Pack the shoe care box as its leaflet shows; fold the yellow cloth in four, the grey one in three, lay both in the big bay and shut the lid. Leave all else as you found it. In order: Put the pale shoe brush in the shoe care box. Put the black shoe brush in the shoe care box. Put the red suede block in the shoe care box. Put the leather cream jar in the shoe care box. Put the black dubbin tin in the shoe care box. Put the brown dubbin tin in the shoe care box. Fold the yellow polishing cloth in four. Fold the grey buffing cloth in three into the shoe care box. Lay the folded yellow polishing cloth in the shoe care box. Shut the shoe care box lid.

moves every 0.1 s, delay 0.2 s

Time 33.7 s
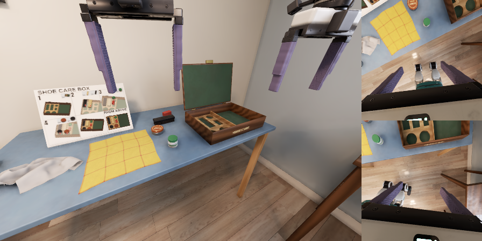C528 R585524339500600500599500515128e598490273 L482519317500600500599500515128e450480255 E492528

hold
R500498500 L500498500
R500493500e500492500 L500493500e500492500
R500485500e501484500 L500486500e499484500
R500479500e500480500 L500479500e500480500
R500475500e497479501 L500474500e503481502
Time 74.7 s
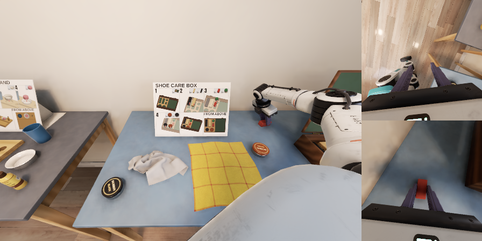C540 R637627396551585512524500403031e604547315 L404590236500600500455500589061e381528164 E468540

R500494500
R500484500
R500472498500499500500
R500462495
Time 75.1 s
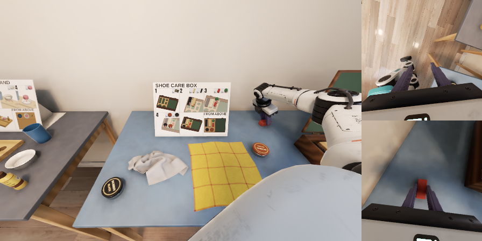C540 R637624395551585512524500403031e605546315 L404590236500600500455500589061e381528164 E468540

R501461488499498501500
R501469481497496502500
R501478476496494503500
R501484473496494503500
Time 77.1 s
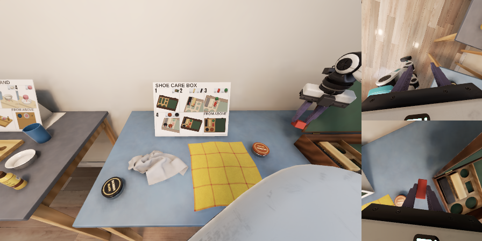C540 R639593356509599513585500447031e631541273 L404590236500600500455500589061e381528164 E468540

B499500481
B500500464
R502500499 L501500501 B500500451
R501500499500500501500 B500500448
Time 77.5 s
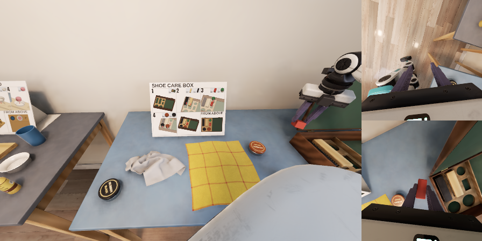C540 R639593356509599513585499447031e631541273 L404590236501600500455500589061e381528164 E468540

B500500455
B500500470
R499500501 L499500500 B500500488
R498500502 L499500499
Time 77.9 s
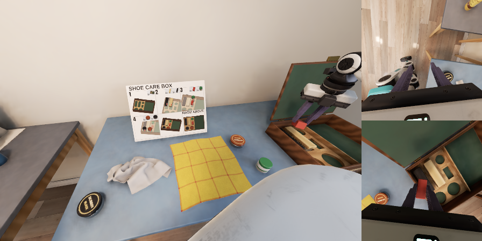C540 R639593356508599514585501447031e631541273 L404590236500600500455500589061e381527164 E468540

hold
hold
hold
R511495500503494500500
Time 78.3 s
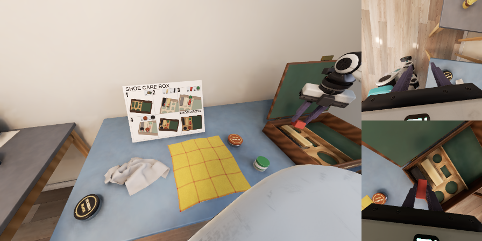C540 R639593356508599513585500447031e631541274 L404590236500600500455500589061e381528164 E468540

R522491500506487501500
R527491500508484501500
R528494500508484500500
R527496501508484500500
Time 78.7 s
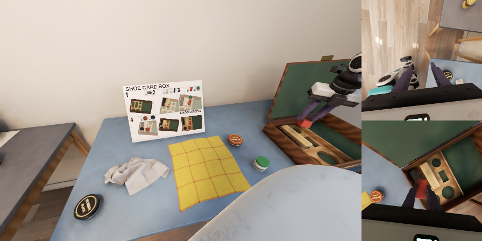C540 R646590356504597522592505462031e631542269 L404590236500600500455500589061e381528164 E468540

R528499501509484499500
R528503500509484498500
R527507500509484498500
R526509500509485498500
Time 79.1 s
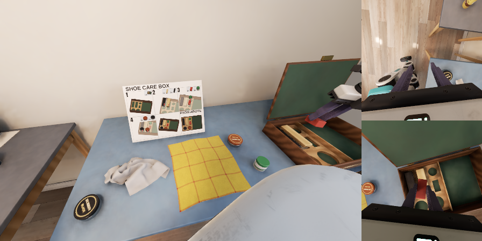C540 R657590356499594533598507483031e632544266 L404590236500600500455500589061e381528164 E468540

R526511500509486497500
R525514500509487496500
R523518500508488496500
R518525500506490497500
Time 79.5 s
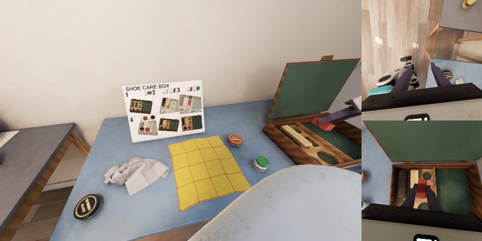C540 R670595357492588547599504510031e632548266 L404590236501600500455500589061e381528164 E468540

R512531501505493498500
R506529500
R502523499
R500513499
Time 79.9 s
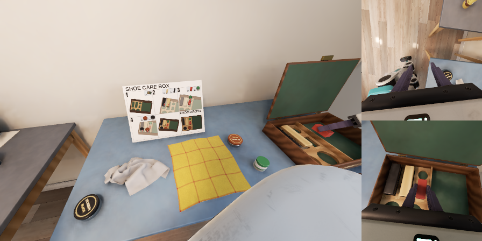C540 R676607357489585552598500520031e630553268 L404590236500600500455500589061e381528164 E468540

R500504500
hold
hold
hold
hold
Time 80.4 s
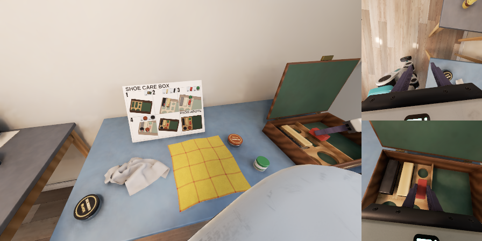C540 R676611357489585552598500520031e630555269 L404590236500600500455500589061e381528164 E468540

hold
R499500501
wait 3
R500508500
R501517500
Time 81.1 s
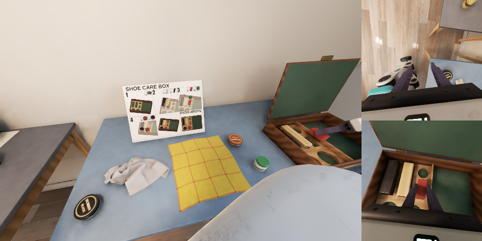C540 R676611357489585552598500520031e630555269 L404590236500600500455500589061e381528164 E468540

R501521501
R500520501
R500516500
R501512500
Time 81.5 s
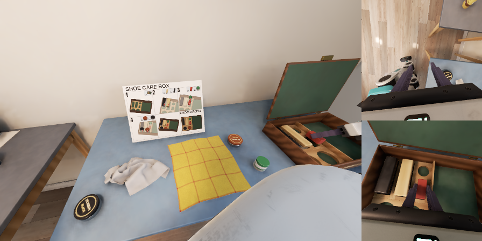C540 R676619357489585552598500520031e629558270 L404590236500600500455500589061e381528164 E468540

R501510500
R500509500
R500505499
R500502499
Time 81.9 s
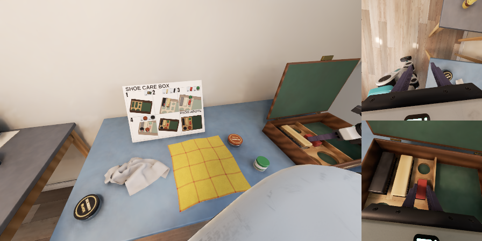C540 R676624357489585552598500520031e628560272 L404590236500600500455500589061e381528164 E468540

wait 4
R500501500
hold
hold
R500501500500500500510
hold
hold
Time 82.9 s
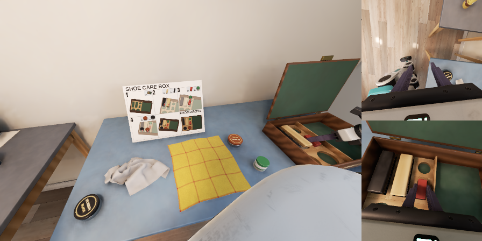C540 R676625357489585552598500520031e628560271 L404590236500600500455500589061e381528164 E468540

hold
hold
hold
R500493500
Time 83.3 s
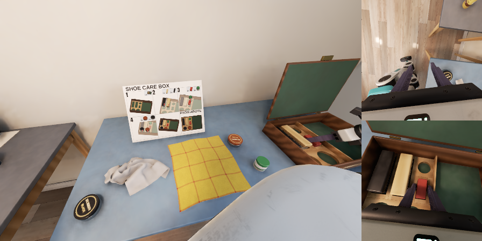C540 R676625357489585552598500520041e628560271 L404590236500600500455500589061e381528164 E468540

R500482500
R500470500
R500460500
R492457498499496500505
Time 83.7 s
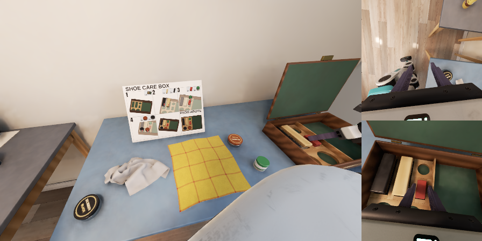C540 R676617357489585552598500520041e629557270 L404590236500600500455500589061e381528164 E468540

R478461492497489499500
R466471486495482498513
R457482483494477498500
R456491483495477500518
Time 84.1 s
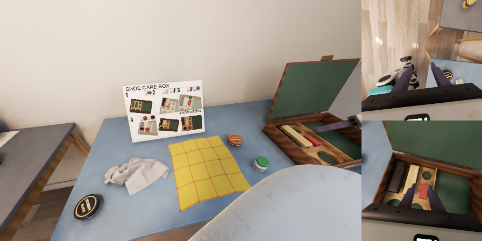C540 R668601354484587546594499535041e631551265 L404590236500600500455500589061e381528164 E468540

R463495485496480501500
R466497486497481501507
R462499485497479502500
R462500484497480502505
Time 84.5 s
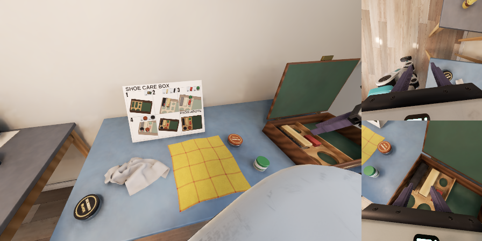C540 R651597347472590534578501562066e632550261 L404590236500600500455500589061e381528164 E468540

R467500486498482502500
R467501486499482503506e499507497
R464503485500480505500
R464505485500480505505
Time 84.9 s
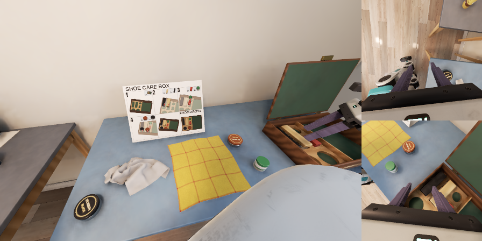C540 R635597340461590521557505582077e632552259 L404590236500600500455500589061e381528164 E468540

R466505486500482505500
R467505487500483505500
R466507486501482506500e501496498
R466509486502482507500
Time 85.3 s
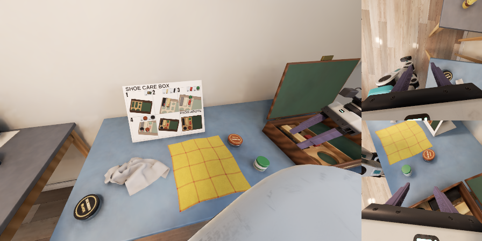C540 R619600334451587509530508595082e631554257 L404590236500600500455500589061e381528164 E468540

R467510486502483507500
R465511486503483508500
R460514484504481509500
R462514485504482509500
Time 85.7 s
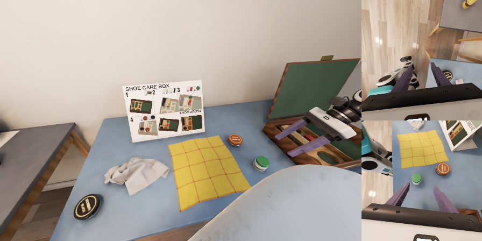C540 R604604328441581497503506600082e631555256 L404589236500600500455500589061e381528164 E468540

R471511488503486508500
R483507493502491505500
R494503497
hold
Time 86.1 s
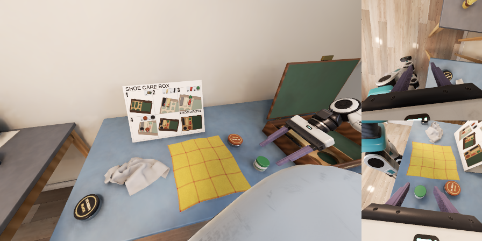C540 R591609322434574487480500598082e631558256 L404589236500600500455500589061e381528164 E468540

hold
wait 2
R500512500500500500492e499504501
R500524500500500500483e498508502
R500526500
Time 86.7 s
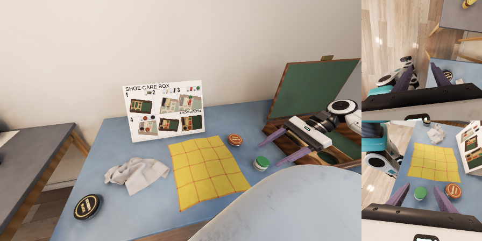C540 R591609322434574487480500598082e631558256 L404589236500600500455500589061e381528164 E468540

R501523500500500500487
R501514500
R500506501500500499475
hold
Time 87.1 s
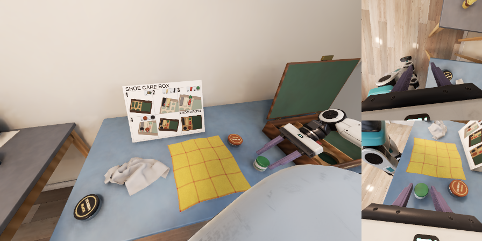C540 R591621322434574486479500598061e630561257 L404590236500600500455500589061e381528164 E468540

hold
hold
R500499500
R500489500
R501476500500501500500
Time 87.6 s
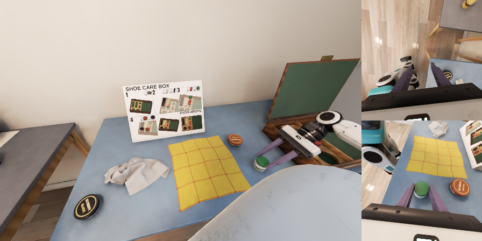C540 R591621322435574486479500598049e630561257 L404590236500600500455500589061e381528164 E468540

R504464503499503499500
R508458506498506497500e502492500
R514466511498509495500
R521477515497513493500
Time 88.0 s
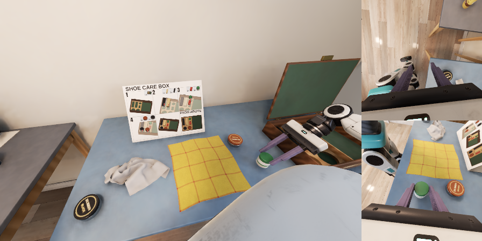C540 R592609323436576488483501599049e631558256 L404590236500600500455500589061e381528164 E468540

R526483519496517492500
R530486521496520490500
R530488521498521490500
R529490521499521491500
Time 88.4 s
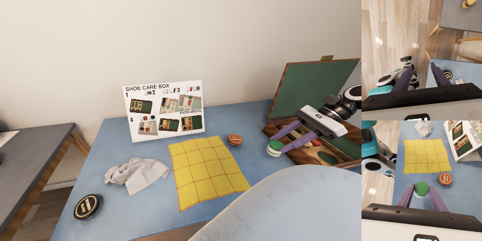C540 R602599330443582498506507600049e632552258 L404590236500600500455500589061e381528164 E468540

R531491521499522492500e501494505
R532491522499523493500e500497504
R531493522500522494500
R530494521501521494500
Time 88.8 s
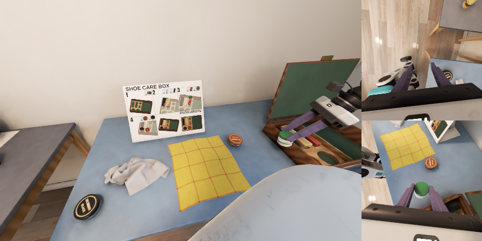C540 R616594340457589512540507591049e632550259 L404590236500600500455500589061e381528164 E468540

R532494522502523495500
R534495523503525495500
R532496522504523496500
R529497521504521497500
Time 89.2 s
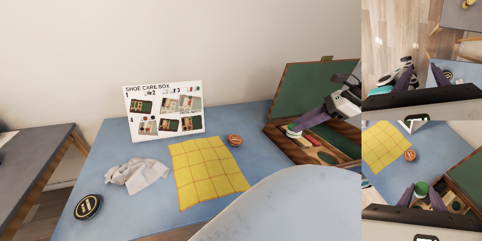C540 R630592350471592527570501572049e632547261 L404590236500600500455500589061e381528164 E468540

R531499522505523498500
R534500524507525499500e500503503
R533500522508523500500e499507501
R530501520508521501500
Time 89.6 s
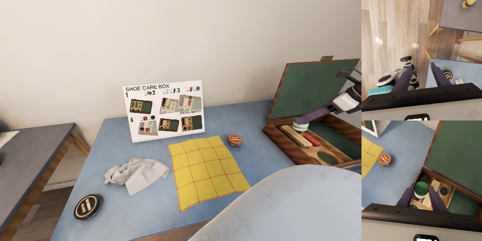C540 R644591360486590541590495543049e632547262 L404590236500600500455500589061e381528164 E468540

R531503521509522502500
R534504523511523502500
R532505522511521502500
R527507518509518503500
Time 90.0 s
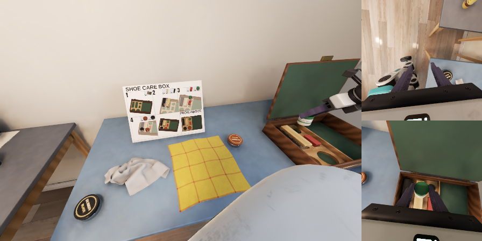C540 R659592369501584554599494508049e632549264 L404590236500600500455500589061e381528164 E468540

R522516515508515503500
R519526513507513502500
R511528507505508501500
R503523502
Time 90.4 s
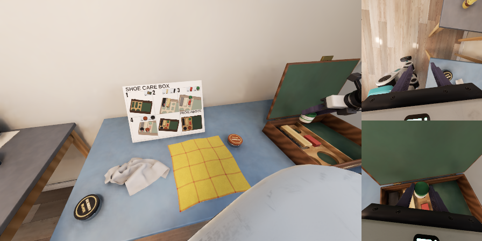C540 R670598377513576563598499481049e631552266 L404590236501600500455500589061e381528164 E468540

R500513499
hold
hold
hold
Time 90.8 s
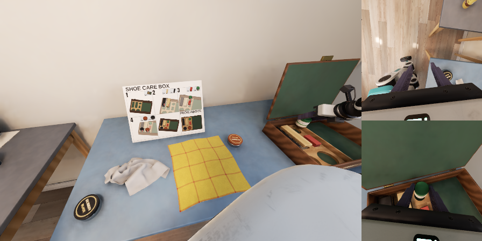C540 R672606379515574565597500477049e631554266 L404590236500600500455500589061e381528164 E468540

R500509500
R500517501
R500520501
R500520500
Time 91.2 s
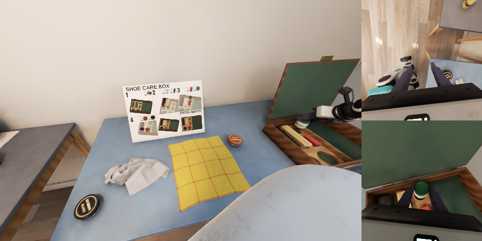C540 R672610379515574565597500477049e630555267 L404590236500600500455500589061e381528164 E468540

R500517500
R500512500
R500510500
R500509500
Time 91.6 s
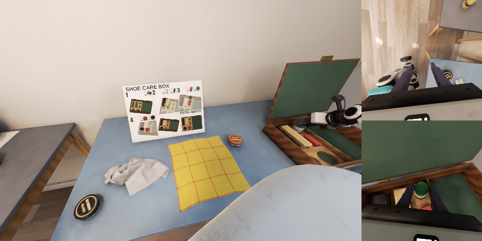C540 R672617379515574565597500477049e630557268 L404590236500600500455500589061e381528164 E468540

hold
hold
R500501500500500500510
R500501500500500500508
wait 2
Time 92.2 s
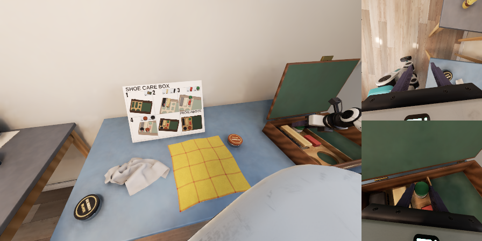C540 R672620379515574565597500477049e630558268 L404590236500600500455500589061e381528164 E468540

hold
hold
R500498500e500502500
R500488500e501499498
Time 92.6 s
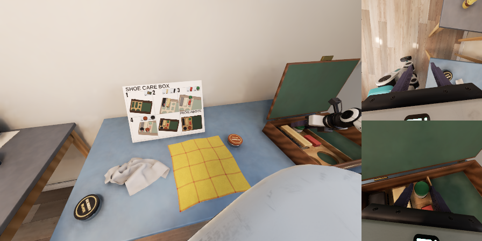C540 R672620379515574565597500477057e630558268 L404590236500600500455500589061e381528164 E468540

R499476500e502494496
R497464499499500500500e503489496
R492459498498498500504
R473470494493494499500
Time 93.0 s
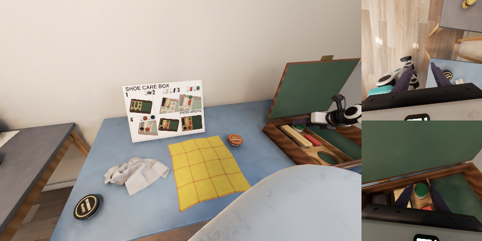C540 R672612379515574565597500477057e630555267 L404590236500600500455500589061e381528164 E468540

R453485489488491498508
R444494487485489498500
R441497486484488498503e500490505
R440499486485488499500
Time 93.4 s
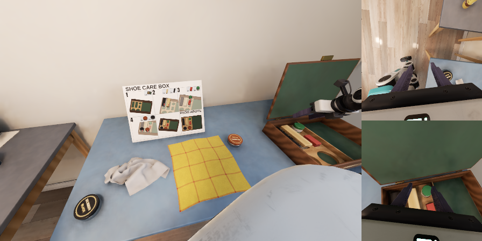C540 R657601375511582556599496487065e632548265 L404590236500600500455500589061e381528164 E468540

R441499486485488499504
R440500485486487499500
R440500484488487499504e498495515
R441500483489487499500e497499516
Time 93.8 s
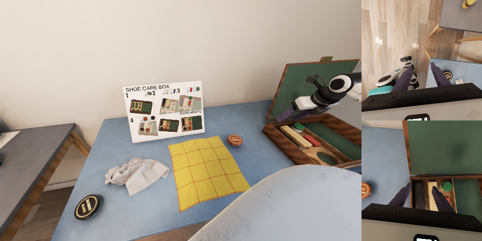C540 R635600370506591540600492504072e631546268 L404591236500600500455500589061e381528164 E468540

R441500483490487499504
R440500483491487500500
R441500483491487500504
R442500483492487500500
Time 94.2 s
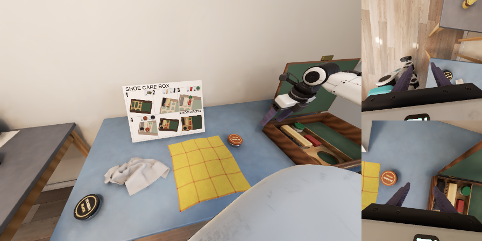C540 R606599361502597524596491527080e630542276 L404590236500600500455500589061e381528164 E468540

R442501482493487500504
R443501481495487500500
R443501481496487500504
R443501481496487500500
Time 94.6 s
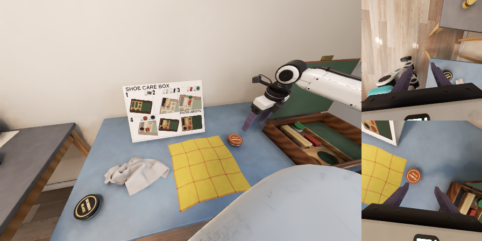C540 R580599353500599514589494546088e626540287 L404590236500600500455500589061e381528164 E468540

R444502481497487500503
R444502481497487500500
R445502480498487500504
R445503480499487501500e472496534 Le500501500
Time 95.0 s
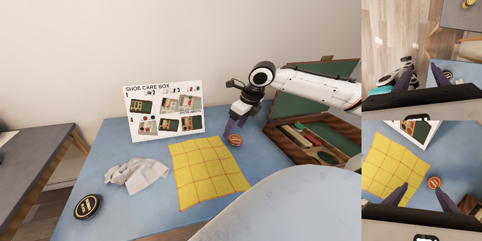C540 R555600345499600509578496563095e618539302 L404590236500600500455500589061e381528164 E468540

R445503479499487501504e468495533
R445503479499487501500e464497533
R445504478500487501503e461497531
R445504478500487502500e457496528
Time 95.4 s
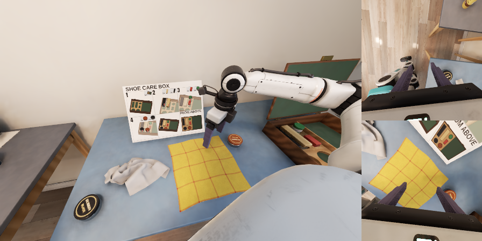C540 R533601337497600507565496576103e607538313 L404590236500600500455500589061e381528164 E468540

R445504478500487502500 Le500500500
R446505477500488502500
R446506476500488503500
R446506476500487504500
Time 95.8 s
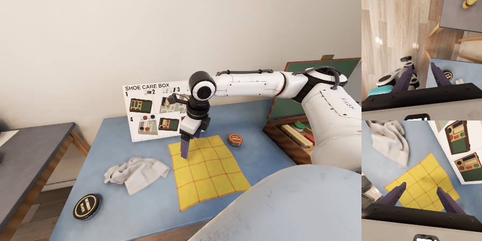C540 R505603326495600506547497588106e581536329 L404589236500600500455500589061e381528164 E468540

R446506475500487505503
R446507475501488505500
R446506475501488505500
R447507474500487505500
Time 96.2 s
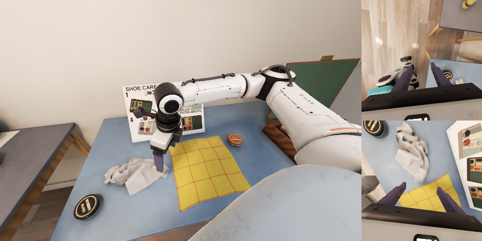C540 R481606314489599505529499596106e558538334 L404590236500600500455500589061e381528164 E468540

R446507474500487506503
R447507474500488507500e457505492
R447508473500488508500
R447508472500488509500
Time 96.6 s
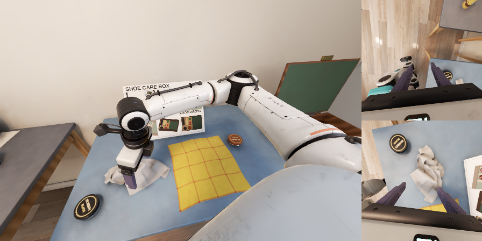C540 R460609304483598503512499599109e541541332 L404590236500600500455500589061e381528164 E468540

R447508472499488509500
R449508473499488508500
R454507475500489508500
R464505482500492507500e479507487
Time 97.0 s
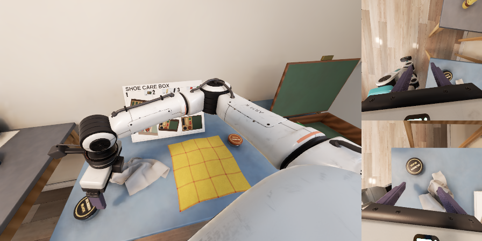C540 R434613289471595496491501600109e519547324 L404589236500600500455500589061e381528164 E468540

R476504489500495505500e486502491
R488502496500497503500e496502497
hold
hold
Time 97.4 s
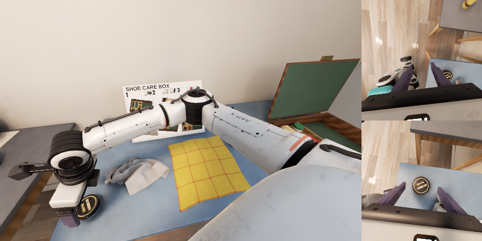C540 R420615282464593493480500598109e512549320 L404590236500600500455500589061e381528164 E468540

R500500500
R500502500500500500489
R499512500
R498523500500500500481
